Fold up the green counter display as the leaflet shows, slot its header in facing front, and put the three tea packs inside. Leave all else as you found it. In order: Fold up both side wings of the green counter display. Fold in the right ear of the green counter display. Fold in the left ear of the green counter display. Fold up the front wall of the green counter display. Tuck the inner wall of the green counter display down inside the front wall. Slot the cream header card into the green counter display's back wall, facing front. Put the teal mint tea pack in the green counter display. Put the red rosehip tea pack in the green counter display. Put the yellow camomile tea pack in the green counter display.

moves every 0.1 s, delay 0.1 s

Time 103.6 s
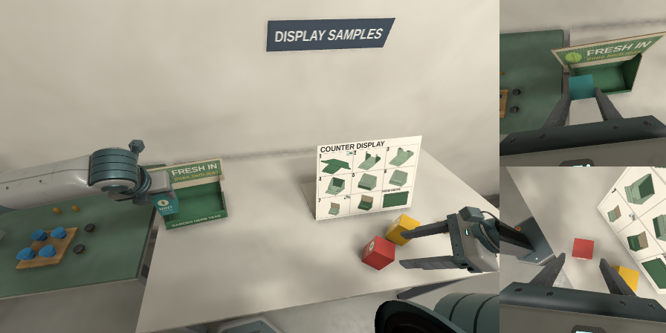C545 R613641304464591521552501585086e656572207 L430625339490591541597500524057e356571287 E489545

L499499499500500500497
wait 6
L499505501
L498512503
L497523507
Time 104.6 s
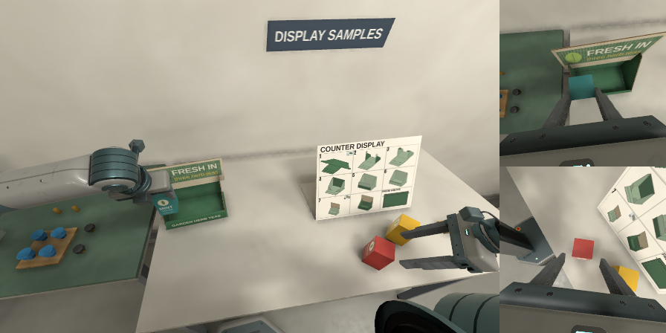C545 R613641304464591521552501585086e656572207 L430625340490591541597500524057e356571287 E489545

L497530509
L497535508
L497537506
L498538503
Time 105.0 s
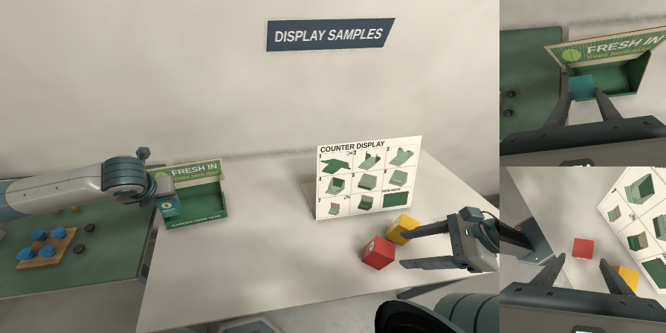C545 R613641304464591521552501585086e656572207 L429634343490591541597500524057e357576286 E489545

L498537501e501518494
L499532500
L499524499
L499515498
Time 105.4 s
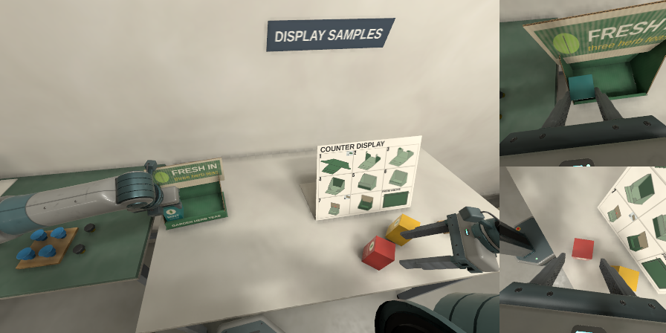C545 R613641304464591521552501585086e656572207 L429647344490591541597500524057e357583284 E489545

L499507498500500500508
hold
hold
L500499499
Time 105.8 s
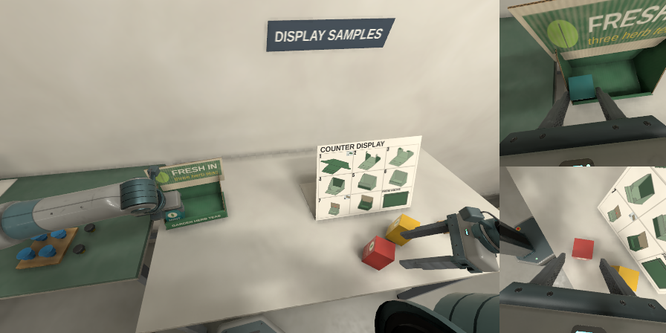C545 R613641304464591521552501585086e656572207 L429651344489591541597500524065e358585283 E489545

hold
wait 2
R497504499500501500497 L500490494
R494510500 L501480490500501500500
R491518502500500500497 L499473484500506500500
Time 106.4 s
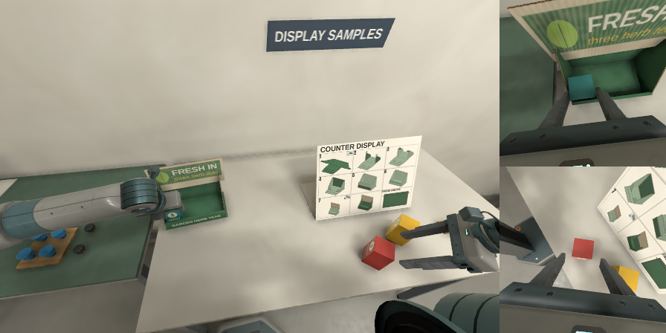C545 R613641304464591521552501585082e656572207 L429650343489591541597501524065e358585283 E489545

R489523504501500500500 L496473481499512500500
R489522504501500500497 L490479478498518500500
R491518503e502506510 L484484476497522500500
R494510501500500500497 L477489472497523500500
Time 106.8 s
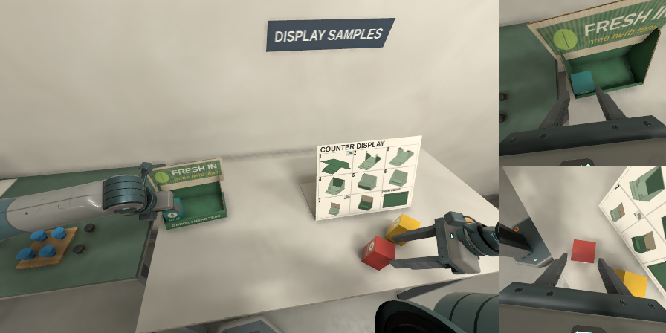C545 R610649306464591522553501585076e657573210 L428642338494591541599501513065e353579279 E489545

L472491470497524500500e466474445
R499500499500500500497 L470493469498524500500
L471495471497524500500
R500499499500500499497 L474497473497523500500
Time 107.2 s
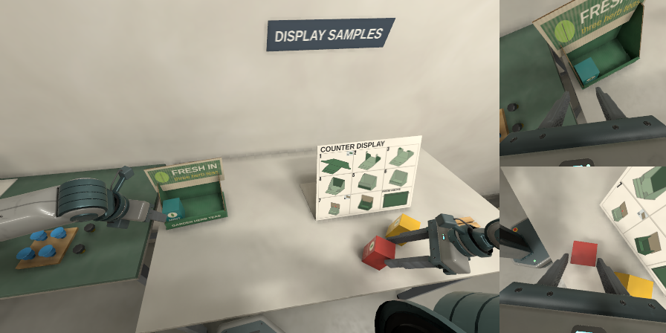C545 R609651306464591522553501585070e658573212 L420639329505592538599501485065e342571262 E489545

L477497476497522500500
R500499500500500500497 L484498483498516500500
hold
R500500499500500500497
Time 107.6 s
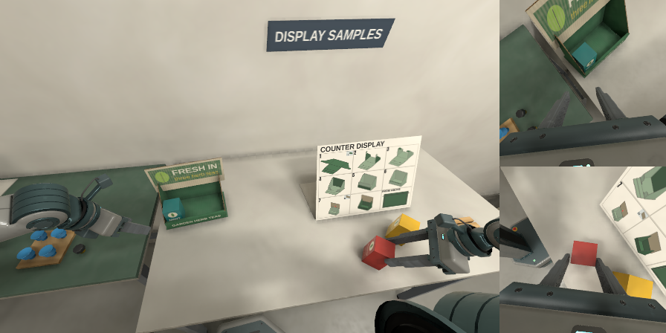C545 R609651306464591521553501585064e658573213 L412638321513593533592501461065e337566247 E489545

R500500499
R500500499500500500497
hold
R500499499501500500497
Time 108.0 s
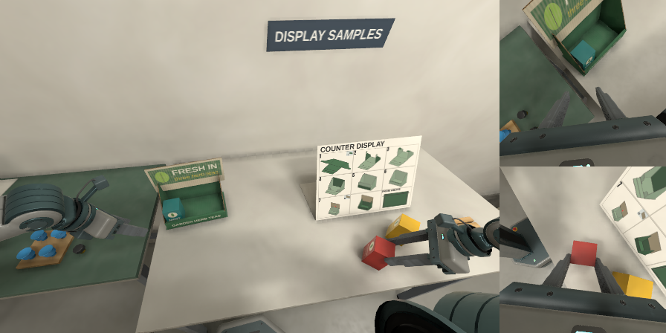C545 R609651306464591521553501585058e658573212 L411638320514594532591500458065e336565245 E489545

hold
R499499499500500500497 L500500499
R499499499500500500500
hold
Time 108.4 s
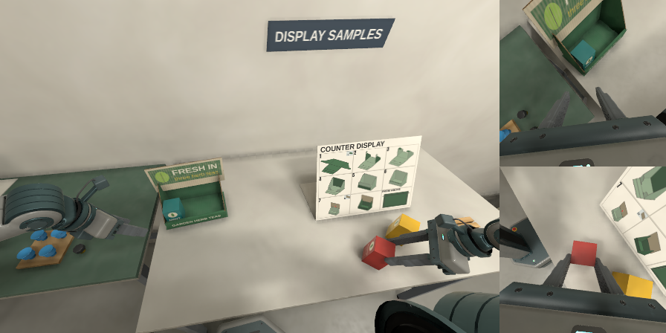C545 R609651306464591522553500585057e658573212 L411638320514594532591500459065e336565245 E489545

R500499499
hold
hold
R499489502 L494499493500508500500
R495479507500499500500e503498508 L489499487499516501500
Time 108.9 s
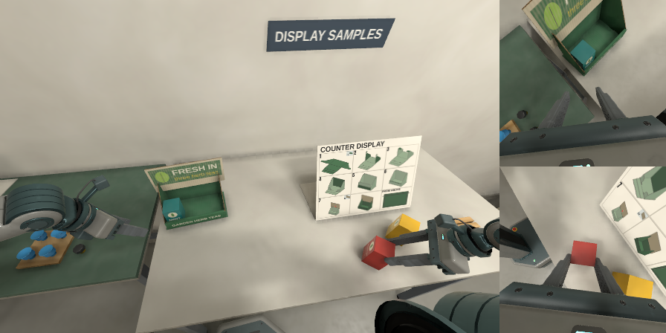C545 R609651306464591522553500585057e658573212 L411638320514594532591500458065e336565245 E489545

R484473519500496500500e509496529 L484499482498521501500
R470473530500493500500e514494551 L483498481498523501500
R458479537500492500500e516489569 L481497481498523501500
R450485538500492500500e514486577 L480495481498524502500
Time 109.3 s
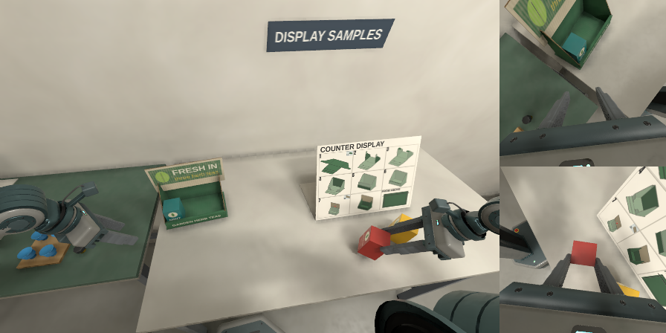C545 R603643314463591520548500587057e661572220 L406638315520594526579501438065e335563238 E489545

R445489534500494500500e510480580 L478492478498524502500
R442491530501496500500e505472583 L476489475498524502500
R440492526501497500500e499467586 L475486473499524502500
R438494525500497501500 L473485473499524502500
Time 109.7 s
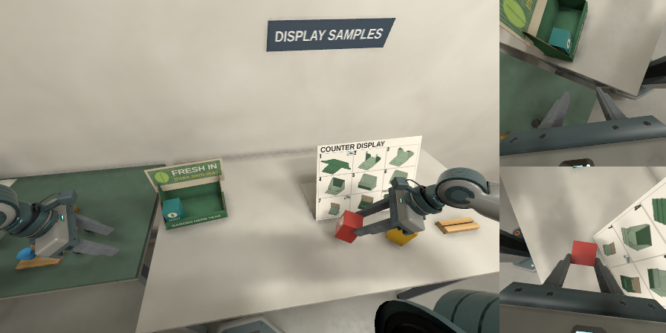C545 R585640325463591517543500591057e665566246 L399635308524595518559500419065e333560228 E489545

R437494525500496501500 L474485474499524502500
R437494526 L476486476499523502500
R438493525501497501500 L480488480499520502500
R438491522 L484490483499516502500
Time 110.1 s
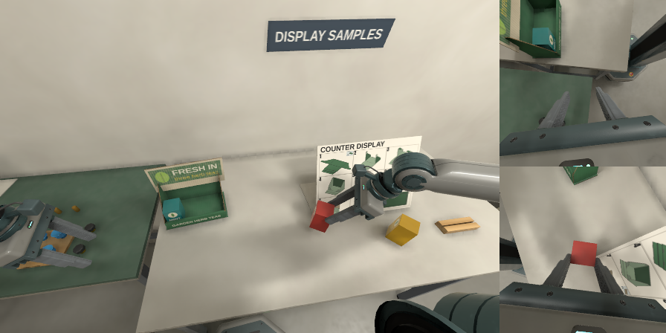C545 R564638334462591516539500592057e661556277 L391631300526596510534501406065e333557219 E489545

R437488518500503501500
R437484514500508501500
R437480509500513501500
R438477506501517501500 L500499499
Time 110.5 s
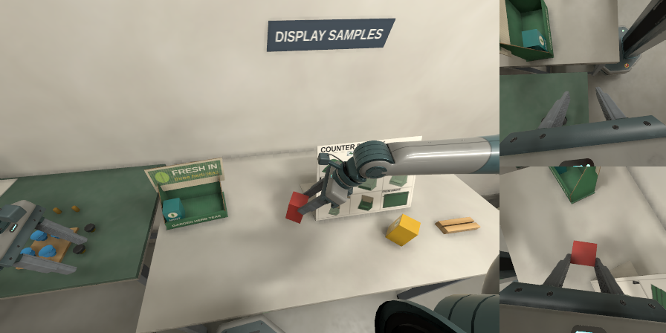C545 R543635341462591517543501590057e649550303 L387629296525596507524501403065e333556215 E489545

R438476503501518501500
R439475503501519501500e435485561
R438476502500519501500
R438478503500519501500
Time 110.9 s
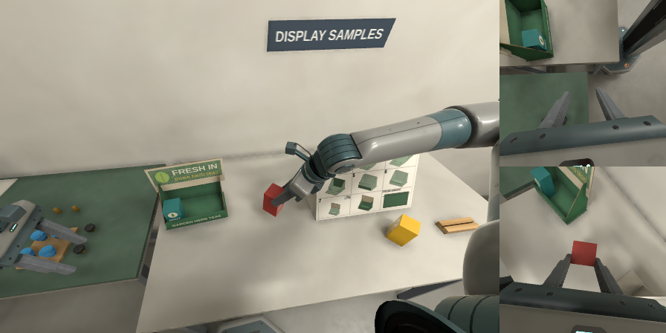C545 R522627342467591525561500579057e630546324 L387629296525597507524500403065e334556215 E489545

R437484502500518501500
R436489501500517501500e413492543
R436495499500517501500
R435499499500517501500
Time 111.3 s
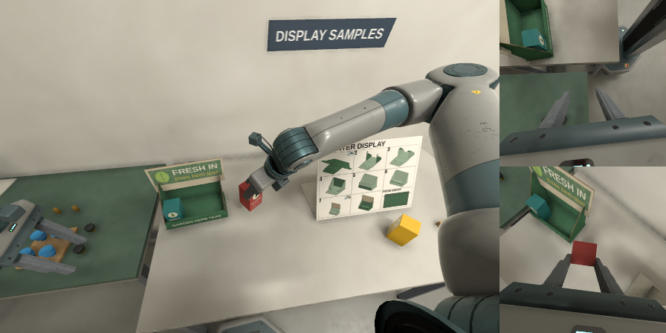C545 R501622344473591532576500565057e603541342 L388629296525597507524500403065e334556215 E489545

R436503499500517500500
R436503499501516500500e411504516
R436503499501516501500e414503509
R436503498501516501500
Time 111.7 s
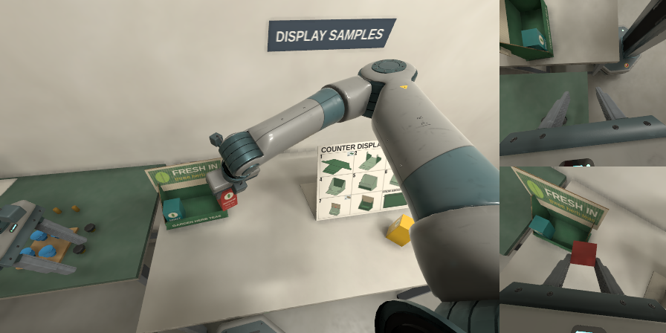C545 R479623344480591536587500549057e573542351 L388629296525597507524500403065e334556215 E489545

R437503498500517501500
R439503498500516501500
R447502498500514501500
R459501498501511501500
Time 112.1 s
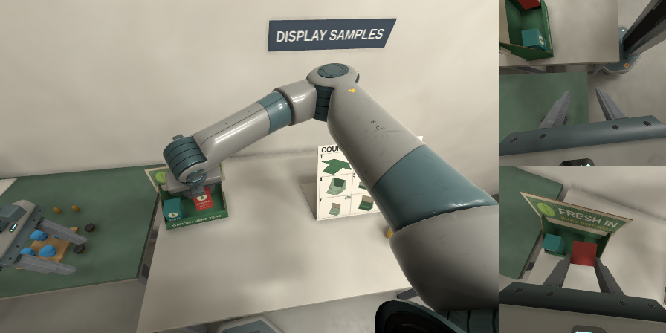C545 R458624344487591539595500531057e546544351 L388629296525596507524500403065e334556215 E489545

R476501499
hold
hold
hold
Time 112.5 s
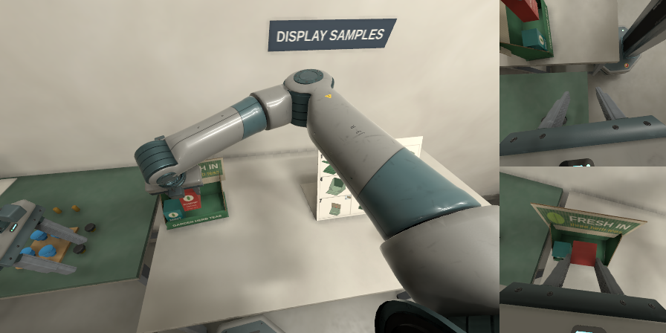C545 R450625344490591541597500524057e533546349 L388629296525596507524500403065e335556215 E489545

L501499499
R500499499500500500500
hold
hold
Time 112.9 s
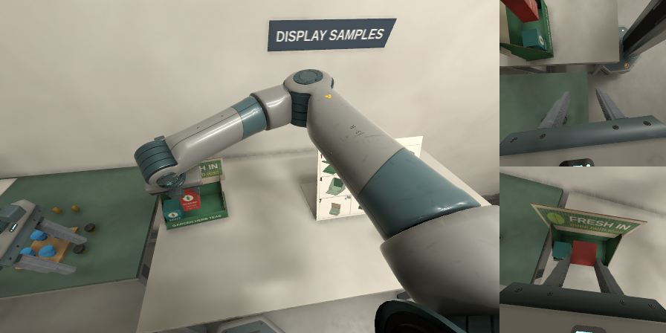C545 R449625344490591541597500524057e533546349 L388629296525596507524500403065e334556215 E489545

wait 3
R502498499
R503499499 L503498500
R504499499
hold
